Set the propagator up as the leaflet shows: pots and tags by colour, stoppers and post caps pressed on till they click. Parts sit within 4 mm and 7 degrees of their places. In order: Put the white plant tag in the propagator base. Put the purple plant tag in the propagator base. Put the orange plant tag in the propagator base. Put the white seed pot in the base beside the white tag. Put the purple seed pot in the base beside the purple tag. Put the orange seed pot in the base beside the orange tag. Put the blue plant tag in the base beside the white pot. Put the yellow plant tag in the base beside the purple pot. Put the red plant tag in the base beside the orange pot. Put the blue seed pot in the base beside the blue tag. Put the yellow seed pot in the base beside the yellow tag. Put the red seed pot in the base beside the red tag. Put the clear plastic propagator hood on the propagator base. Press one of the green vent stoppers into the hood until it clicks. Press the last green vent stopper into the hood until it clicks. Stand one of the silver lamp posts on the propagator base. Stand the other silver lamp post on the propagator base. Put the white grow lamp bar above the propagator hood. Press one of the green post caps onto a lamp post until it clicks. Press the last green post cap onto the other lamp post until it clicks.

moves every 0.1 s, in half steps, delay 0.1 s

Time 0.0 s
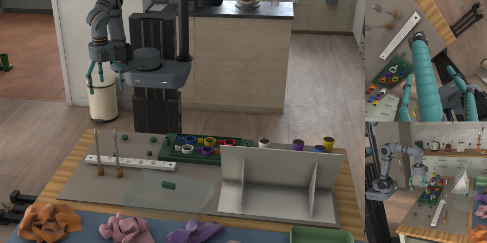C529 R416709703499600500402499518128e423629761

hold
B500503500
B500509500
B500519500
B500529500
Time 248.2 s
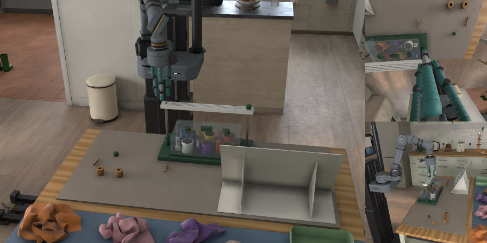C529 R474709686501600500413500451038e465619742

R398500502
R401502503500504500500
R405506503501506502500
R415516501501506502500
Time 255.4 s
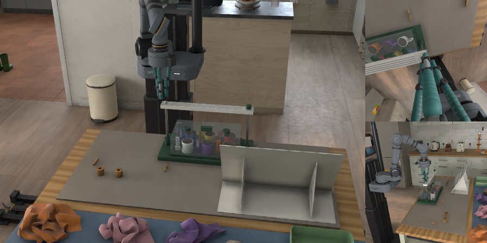C529 R477716700499600500406499466021e464616751

R505514502
R500512500
R500508500
R500504500
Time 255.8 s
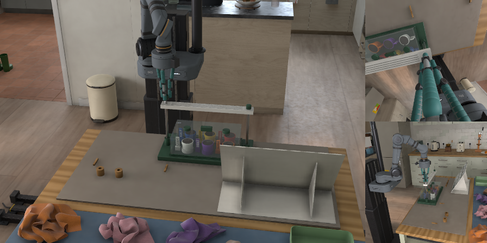C529 R480718700500600500406500466021e465616750

hold
hold
R500502500
R500504500
R500504500
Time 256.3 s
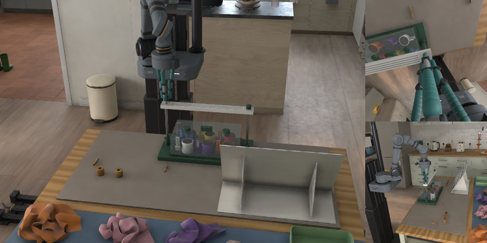C529 R480719700500600500406500466021e465616750

R500504500
R500504500
R500504500
R500504500
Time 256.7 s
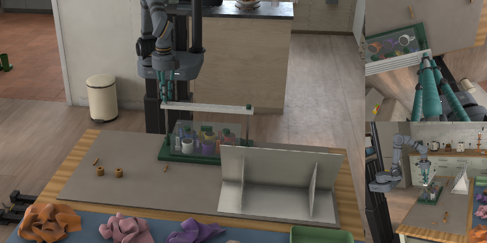C529 R480720700500600500406500466021e465617749

hold
R500502500
R500504500
R500506500
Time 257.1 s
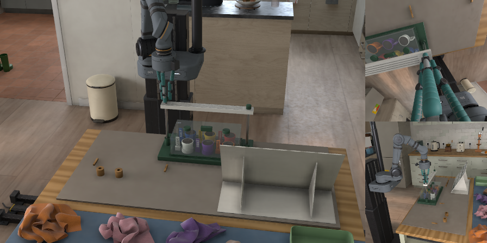C529 R480720700500600500406500466021e465617749

R499508498
R500510500
R498510501
R500510500
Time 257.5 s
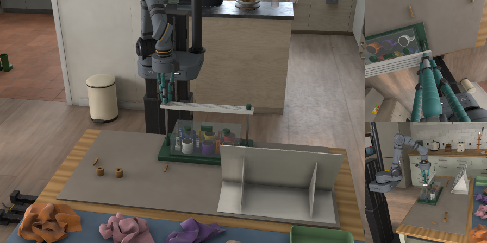C529 R480722700500600500406500466021e466617748

R500506500
R500502500
hold
hold
R500500500500500500515
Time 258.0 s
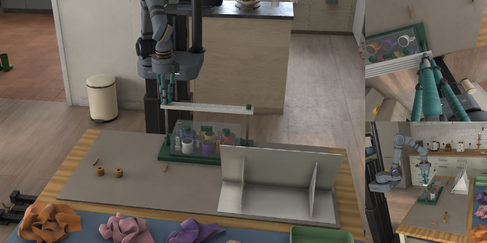C529 R480723700500600500406500466021e466617748

R500500500500500500511
hold
hold
hold
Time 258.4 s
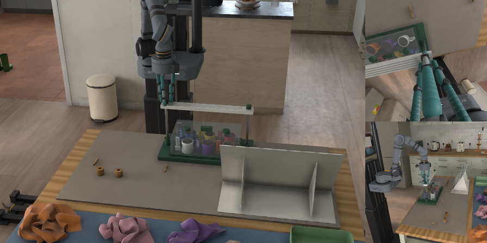C529 R480723700500600500406500466036e466617748

hold
hold
hold
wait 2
R500484500500500500540
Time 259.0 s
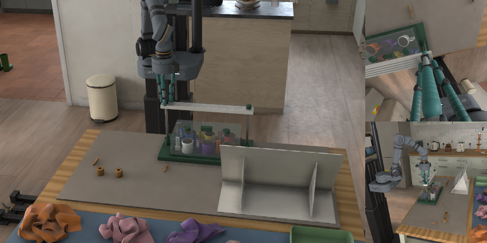C529 R480723700500600500406500466032e466617748

R501464502500500500540
R500440511500500500540
R504426523500500500535
R508432547
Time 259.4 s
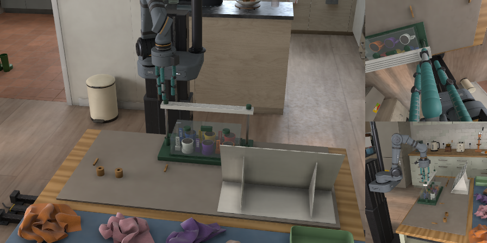C529 R480713702500600500406500466053e464616752

R514448564
R511466559
R508480542
R505490522
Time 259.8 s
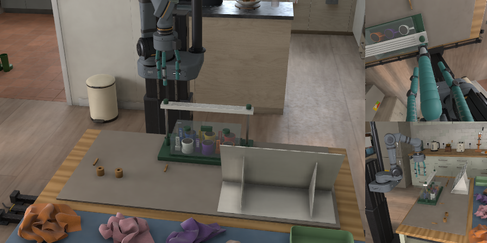C529 R482703713500600499406500466075e461615766

R501498506
hold
hold
hold
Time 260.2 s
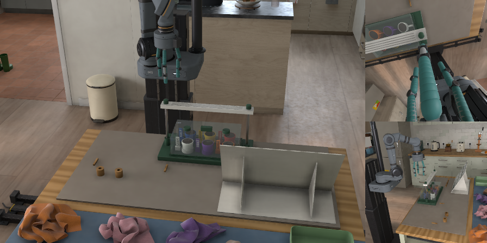C529 R482702715500600500406500466075e460615769

hold
hold
hold
hold
